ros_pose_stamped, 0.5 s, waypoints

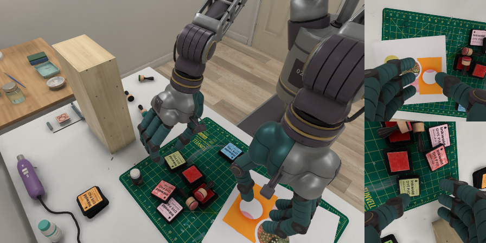R 1007 -68 110, 28 -6 -96, 94 -20 29, 64, tips 0 -49 233, 37 43 235, 0 43 234, -37 43 235. L 979 260 185, 13 1 -99, 13 -99 1, 44, tips 0 38 232, 37 -35 235, 0 -35 235, -37 -35 234. Camera 1272 311 707, -46 -52 -72, -75 67 -1
right_pose: {position: {x: 1.0073, y: -0.0677, z: 0.1097}, orientation: {x: 0.768, y: 0.623, z: 0.093, w: 0.112}}
right_gripper: {position: 0.0636}
right_thumb: {thumb_x: 0.0000, thumb_y: -0.0493, thumb_z: 0.2331}
right_index: {index_x: 0.0368, index_y: 0.0426, index_z: 0.2345}
right_middle: {middle_x: 0.0000, middle_y: 0.0426, middle_z: 0.2345}
right_ring: {ring_x: -0.0368, ring_y: 0.0428, ring_z: 0.2346}
left_pose: {position: {x: 0.9792, y: 0.2601, z: 0.1853}, orientation: {x: -0.996, y: -0.064, z: -0.067, w: 0.000}}
left_gripper: {position: 0.0443}
left_thumb: {thumb_x: 0.0000, thumb_y: 0.0375, thumb_z: 0.2319}
left_index: {index_x: 0.0368, index_y: -0.0346, index_z: 0.2347}
left_middle: {middle_x: 0.0000, middle_y: -0.0351, middle_z: 0.2351}
left_ring: {ring_x: -0.0368, ring_y: -0.0348, ring_z: 0.2344}

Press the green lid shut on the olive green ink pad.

right_pose: {position: {x: 0.9487, y: -0.0675, z: 0.1756}, orientation: {x: 0.769, y: 0.624, z: 0.090, w: 0.110}}
right_gripper: {position: 0.0801}
right_thumb: {thumb_x: 0.0000, thumb_y: -0.0553, thumb_z: 0.2321}
right_index: {index_x: 0.0369, index_y: 0.0526, index_z: 0.2345}
right_middle: {middle_x: 0.0000, middle_y: 0.0533, middle_z: 0.2344}
right_ring: {ring_x: -0.0369, ring_y: 0.0524, ring_z: 0.2346}
left_pose: {position: {x: 0.9790, y: 0.2603, z: 0.1850}, orientation: {x: -0.996, y: -0.064, z: -0.067, w: 0.001}}
left_gripper: {position: 0.0445}
left_thumb: {thumb_x: 0.0000, thumb_y: 0.0371, thumb_z: 0.2318}
left_index: {index_x: 0.0369, index_y: -0.0341, index_z: 0.2348}
left_middle: {middle_x: 0.0000, middle_y: -0.0348, middle_z: 0.2350}
left_ring: {ring_x: -0.0369, ring_y: -0.0349, ring_z: 0.2344}
